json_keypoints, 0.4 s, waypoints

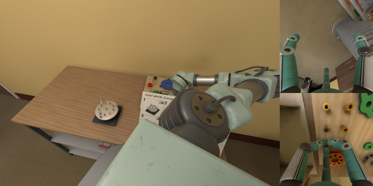R 122 -549 46, 0 0 -100, -18 -98 0, 8, tips 0 -11 147, 11 6 147, -11 6 147. L 346 292 429, 0 0 -100, 0 -100 0, 142, tips 0 82 147, 71 -41 147, -71 -41 147. Base. Head -58 48. Camera 64 -68 676, 35 -57 -74, -85 -53 0
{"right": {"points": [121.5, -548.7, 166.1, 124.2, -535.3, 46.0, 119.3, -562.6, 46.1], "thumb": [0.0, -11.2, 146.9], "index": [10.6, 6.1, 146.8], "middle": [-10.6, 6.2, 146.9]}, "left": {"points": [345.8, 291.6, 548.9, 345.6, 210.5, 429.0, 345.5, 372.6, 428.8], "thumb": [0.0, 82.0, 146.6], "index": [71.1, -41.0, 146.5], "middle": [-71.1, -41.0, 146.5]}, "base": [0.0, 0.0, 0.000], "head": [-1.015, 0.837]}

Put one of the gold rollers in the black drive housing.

{"right": {"points": [121.5, -548.7, 176.1, 123.5, -539.1, 56.0, 119.9, -558.8, 56.1], "thumb": [0.0, -0.7, 141.5], "index": [-2.1, -0.7, 139.1], "middle": [1.1, -0.2, 139.4]}, "left": {"points": [345.8, 292.0, 548.9, 345.7, 210.7, 429.0, 345.6, 372.8, 428.8]}, "base": [0.1, -0.1, 0.001], "head": [-1.013, 0.837]}
